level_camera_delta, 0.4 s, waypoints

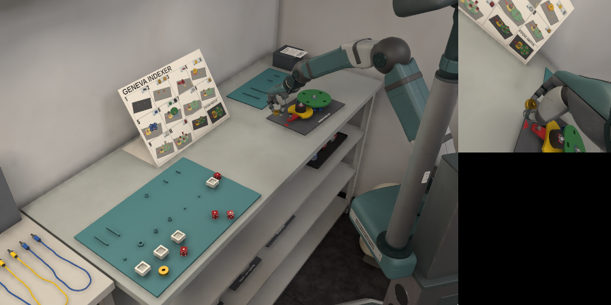R 176 868 1419, 7 100 5, -66 1 75, 12, tips 15 28 124, 15 65 125, 7 44 63. Base. Camera 960, 0 60 80, 100 1 0

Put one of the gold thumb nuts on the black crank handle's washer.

R579487573500518500488t501514496i502486496m500500500 B500500500
